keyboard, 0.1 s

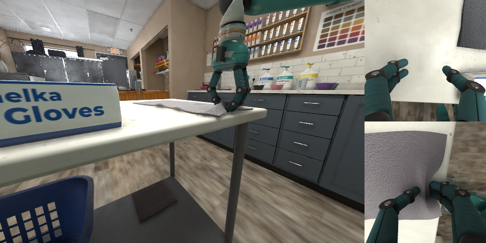R 115 38 331, -1 100 2, 64 2 -77, 20, tips 0 -19 146, 12 18 147, -12 18 146. L -471 -66 80, -17 95 24, 82 0 57, 70, tips 0 44 146, 12 -42 147, -12 -43 147. Head -34 14. Camera 906, 0 25 97, 100 0 0

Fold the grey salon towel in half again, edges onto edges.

R> a1 w1 x9 thumb 0 1 0 index 0 -1 0 middle 0 -1 0 L> x1
